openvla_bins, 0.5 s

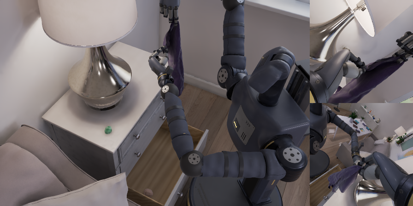R 75 -337 1346, -2 72 69, -15 68 -72, 0, tips 19 50 120, 28 57 126, 5 40 120, -10 42 56, -22 42 51. L 40 -233 1416, 39 -75 53, 92 34 -20, 0, tips 14 -40 124, 23 -48 125, 6 -49 126, -10 -43 56, -22 -41 51. Camera 2007, 1 -66 -75

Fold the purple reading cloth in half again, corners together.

128 128 128 128 128 128 0 128 128 128 128 128 128 128 128 128 128 128 128 128 128 128 128 132 134 128 128 128 116 126 163 137 130 100 131 129 100 133 128 131 135 128 129 133
